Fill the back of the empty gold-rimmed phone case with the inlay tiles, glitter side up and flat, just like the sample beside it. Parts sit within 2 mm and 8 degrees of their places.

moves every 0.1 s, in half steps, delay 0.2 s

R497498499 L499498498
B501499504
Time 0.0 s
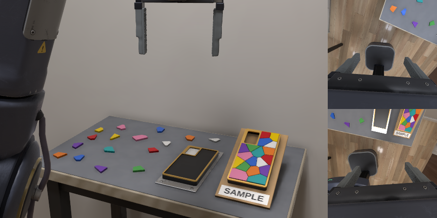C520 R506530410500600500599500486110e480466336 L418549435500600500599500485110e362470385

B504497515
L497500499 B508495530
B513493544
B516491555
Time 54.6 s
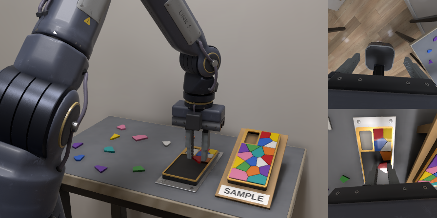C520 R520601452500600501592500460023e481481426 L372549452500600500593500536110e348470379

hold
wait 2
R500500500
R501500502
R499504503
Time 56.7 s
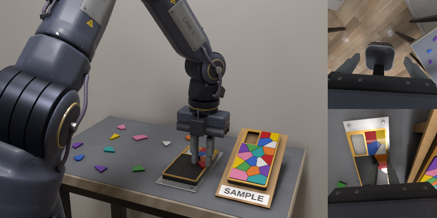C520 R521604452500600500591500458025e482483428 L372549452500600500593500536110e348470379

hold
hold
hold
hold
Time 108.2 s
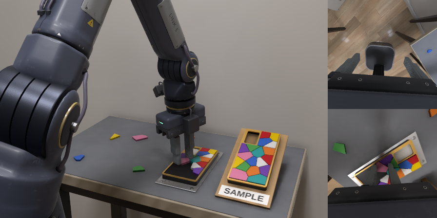C520 R511604456507600505579492561027e480478423 L372549452500600500593500536110e349470380

hold
hold
hold
hold
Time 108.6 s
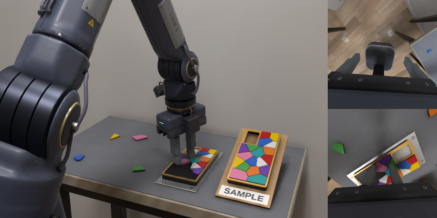C520 R511604457507600506579490561032e480478423 L372549452500600500593500536110e348470379

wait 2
R496490497e494496501
R492482497499502503505e488492495
R473474501499510503500
R445470507500518504500
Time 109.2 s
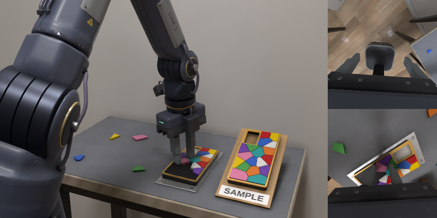C520 R511602457507600506579491560031e479477422 L372549452500600500593500536110e348470380

R416474513500532504500
R391484517500542504505
R376492518498548505497
R378496517498548505500
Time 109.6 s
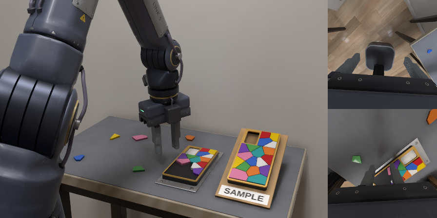C520 R495597460505600505590493542037e470473420 L372549451500600500593500536110e348470379

R380500516498548505500
R377506515498550505507
R378512517498548505500
R383516519500546504500e411516520
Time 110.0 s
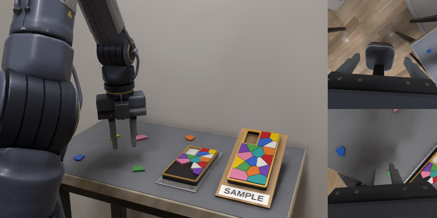C520 R469598464503600502600497508034e454473423 L372549452500600500593500536110e349470379

R399522515500540504500e420522520
R420526511500532504500
R449526507499520503500
R474522502499510503500
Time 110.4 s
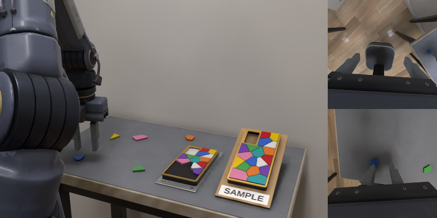C520 R448603467501600501598499479034e437477427 L372549452500600500593500536110e349470379

R493514499
R500504500
hold
hold
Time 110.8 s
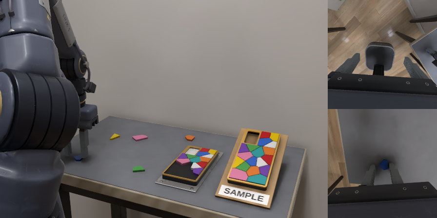C520 R445606468500600500597500475034e435480430 L372549451500600500593500536110e349470379

hold
R502502499
R504504500500502500500
R505506502
R503506501
hold
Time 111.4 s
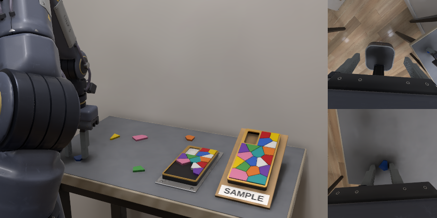C520 R445607468500600500597500474034e435480431 L372549451500600500593500536110e349470379

hold
R499498498500500500483
hold
hold
hold
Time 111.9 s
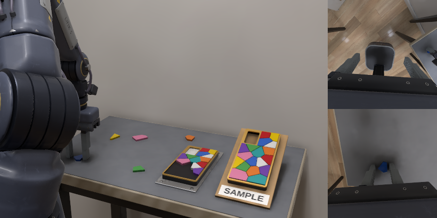C520 R445607469500600500597500474034e435481432 L372549452500600500593500536110e349470379

hold
hold
hold
hold
hold
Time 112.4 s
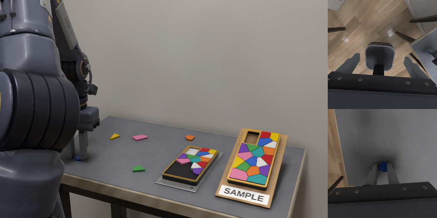C520 R445607469500600500597500474022e435481432 L372549452500600500593500536110e349470379

hold
R505486497
R515474494
R539464488
R565462482500502500500
R589466476500504500500
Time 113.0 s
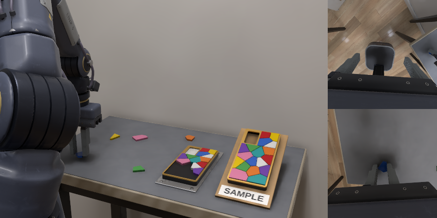C520 R449603468500600500597500474022e438478428 L372549452500600500593500536110e349470379

R602472471
R609480467499504498500
R613488465499504498500
R613494465500504500500
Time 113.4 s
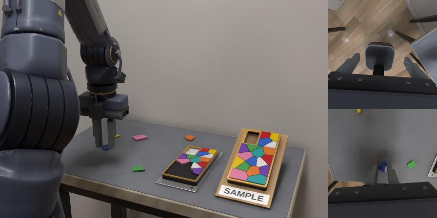C520 R470597462500600500596500472022e452473423 L372549451500600500593500536110e349470379

R616496466502504499500
R615502469501504497500
R612508472499504498500e550518517
R602514475e546524523
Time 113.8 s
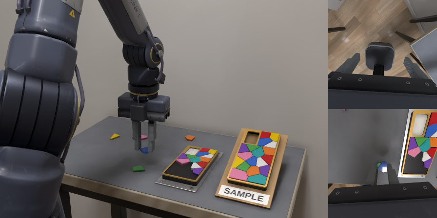C520 R494597455500600501595500469022e466473422 L372549451500600500593500536110e349470379

R579518479500502500500e540524520
R551518485e527520517
R527516490
R509510495
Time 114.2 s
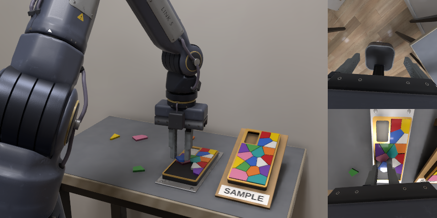C520 R511601451500600500595500467022e474478426 L372549452500600500593500536110e348470379

hold
hold
hold
hold
hold
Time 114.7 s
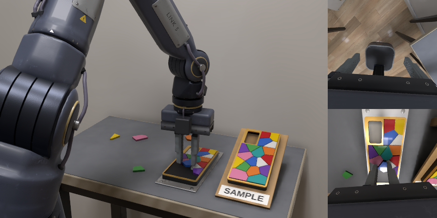C520 R513602451500600500595500467022e475479427 L372549452500600500593500536110e348470380

R497500499
R496502497
R498502496
hold
R500500500
hold
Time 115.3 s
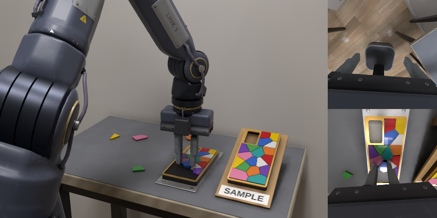C520 R512603451500600500594500467022e475479427 L372549452500600500593500536110e349470380

R501498502
hold
hold
hold
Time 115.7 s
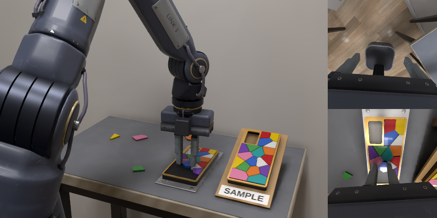C520 R513603451500600500595500467022e475480428 L372549452500600500593500536110e349470380

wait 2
R500498496
R499498494
hold
R498500496
R500502500
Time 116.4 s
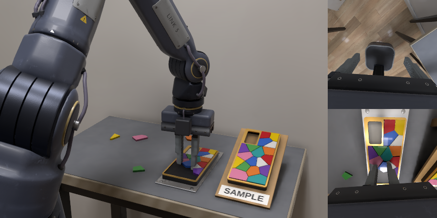C520 R513603451500600500594500467022e476480427 L372549452500600500593500536110e348470379

R500500500
R500498500
hold
hold
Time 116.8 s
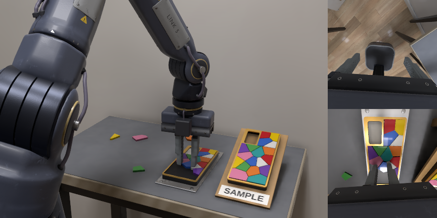C520 R513603451500600500595500467022e476480428 L372549452500600500593500536110e349470380

hold
hold
R499498498500500500514
R499498498500500500504
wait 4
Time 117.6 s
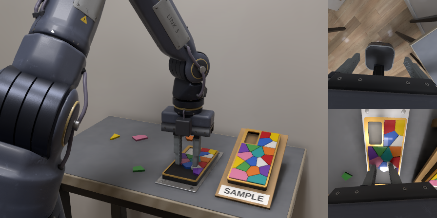C520 R513603451500600500595500467026e476480428 L372549452500600500593500536110e349470380

hold
R499490498
R496480500502500499504
R482472514
R465470532500498500500
R442474558500496500500
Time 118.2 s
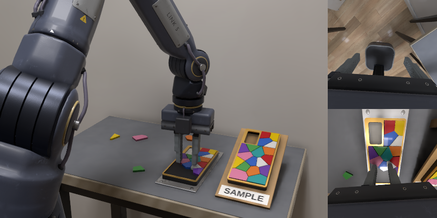C520 R512601452500600500595500467026e474478426 L372549452500600500593500536110e348470379

R425480576500496500500
R414486586500496500500
R412492590500494500500
R412500590500494500500
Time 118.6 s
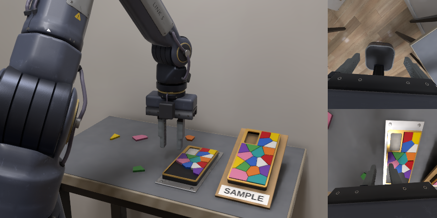C520 R499596465500600500595500470030e464478429 L372549452500600500593500536110e349470380

R410506591500494500500e440532545
R409512593e439540548
R413520589503496501500e446546547
R427528575503496501500
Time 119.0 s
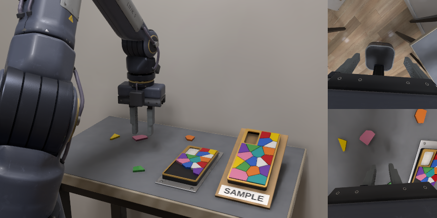C520 R481597485501600500596499474030e452484438 L372549452500600500593500536110e349470379

R442532558501496502500
R462530536
R484526517502498499500
R494514506
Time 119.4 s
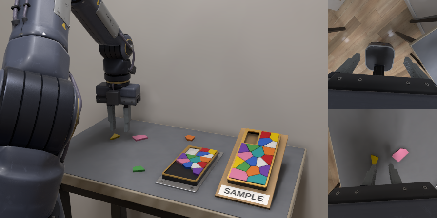C520 R467603500500600500597500476030e445493446 L372549452500600500593500536110e349470379

hold
hold
hold
hold
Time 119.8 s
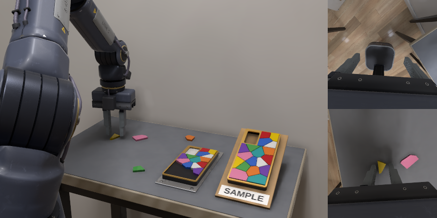C520 R465606501500600500597500477030e444494447 L372549452500600500593500536110e348470379

R501500497
R500504500
R500506500
R499506498
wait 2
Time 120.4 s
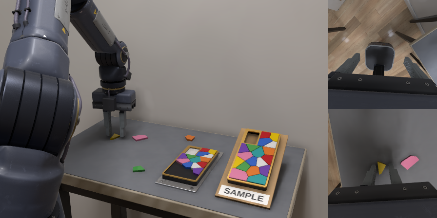C520 R466607502500600501597500477030e445495447 L372549452500600500593500536110e348470379

R499498498500500500483
hold
hold
hold
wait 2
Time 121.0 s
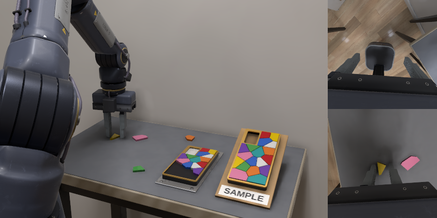C520 R465608501500600500597500477027e445496448 L372549452500600500593500536110e349470379

hold
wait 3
R503486494
R510472488
R524462472499504498500
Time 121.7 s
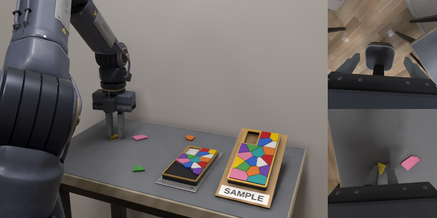C520 R466607501500600500597500477019e445495447 L372549452500600500593500536110e349470379

R538462453498506496500
R552466432498508496500
R561474418498510496500
R567480413497510495500
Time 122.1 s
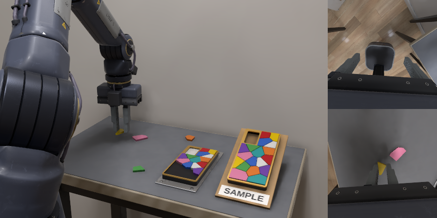C520 R473600492502600500596498473019e448487441 L372549452500600500593500536110e349470379

R570486413496510493500e521470466
R570490413498510492500e521474471
R570492413499510494500e525478471
R570498413497510495500
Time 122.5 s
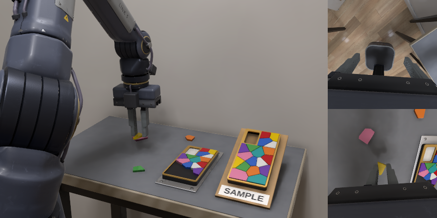C520 R487597474506600498594494466019e454480433 L372549452500600500593500536110e349470379

R569504416497510495500
R560510425499508494500
R549516438499508494500
R532520458
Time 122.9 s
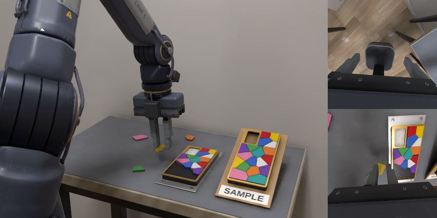C520 R502598457509599497591490460019e461477428 L372549452500600500593500536110e349470379

R518518479
R506510490
R502502495
hold
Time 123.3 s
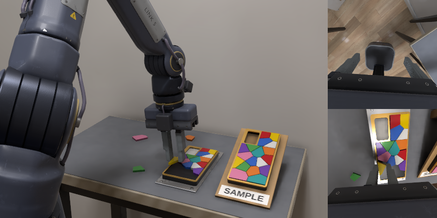C520 R507602452511599495590488458019e465478429 L372549452500600500593500536110e348470379

hold
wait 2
R499500498
R499502498
R498506496
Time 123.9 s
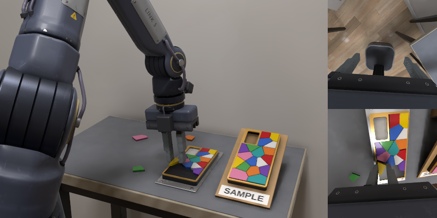C520 R507602451511599496590488458019e465478429 L372549452500600500593500536110e349470379

R498508496
R499508498
R500504500
R498500501
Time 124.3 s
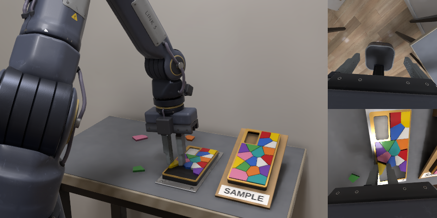C520 R507604451511599496590488458019e465479431 L372549452500600500593500536110e349470379

R497500504
hold
hold
hold
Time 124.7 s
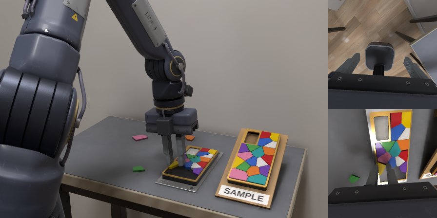C520 R506604452511599495590488458019e465480431 L372549451500600500593500536110e349470379

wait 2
R499500498500500500514
R499500498500500500505
hold
R496500497
hold
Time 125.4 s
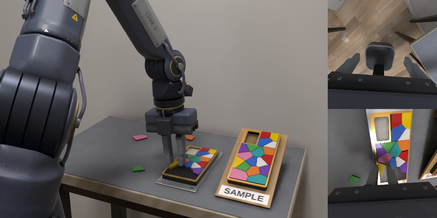C520 R507604452511599495590488458030e465480431 L372549452500600500593500536110e349470380

hold
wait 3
R499488498
R499480503500502500512
R503474519503508501500
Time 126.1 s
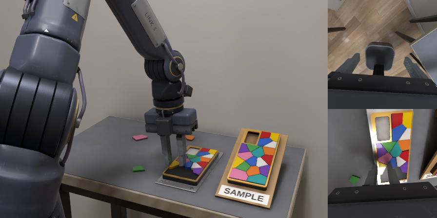C520 R506604452511599495590488458024e465479431 L372549452500600500593500536110e349470379

R509474543503514501500
R523478574504526503500
R537484591506536503500
R555490595506544503500
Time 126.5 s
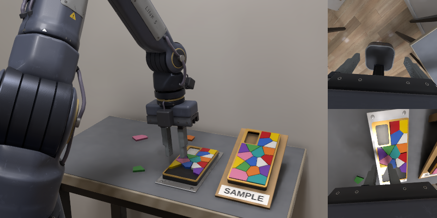C520 R508599459510599496587489451036e463480432 L372549451500600500593500536110e349470379

R571496587507546505500
R587502567507548505500
R600504544507548505500
R610508523506546506500e565574533
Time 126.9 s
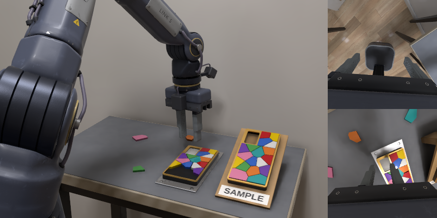C520 R521598478506600497567494426036e469493443 L372549452500600500593500536110e348470379

R612514506505542504500
R596522492504534503500
R574526486504526503500
R546524485503516501500
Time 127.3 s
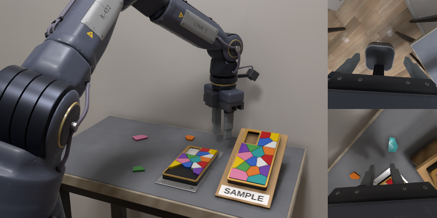C520 R543600482501600499540498409036e483507448 L372549452500600500593500536110e348470379

R522518491503508501500
R507510496
hold
hold
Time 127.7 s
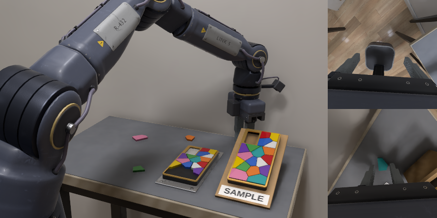C520 R552605480500600500531500405036e489513448 L372549452500600500593500536110e348470379

hold
hold
R498502496
R498504496
R498506496
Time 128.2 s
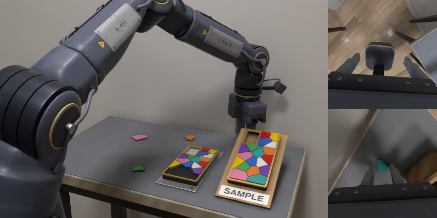C520 R552606480500600500531500405036e489513448 L372549452500600500593500536110e348470379

R498506496
R498504496
hold
hold
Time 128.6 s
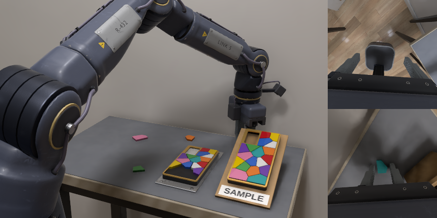C520 R552607480500600500531500405036e489513448 L372549452500600500593500536110e348470379

R499498498500500500483
hold
hold
hold
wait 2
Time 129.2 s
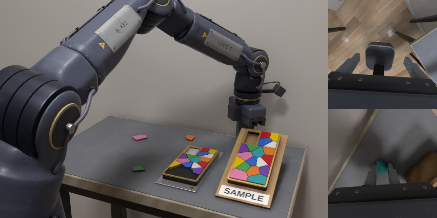C520 R552607480500600500531500405025e489513448 L372549452500600500593500536110e348470379

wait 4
R494484494502494499500
R486472491502484499500
R467464484501462497500
R448464475501440497500
R436468468501420497500
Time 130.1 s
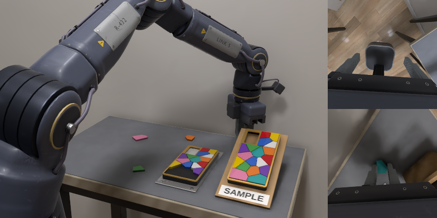C520 R550604479500600501539501408025e487507447 L372549452500600500593500536110e348470379

R429474460501408497500
R431482455501404497500
R435486450501404497500
R439490444500402496500e491444444
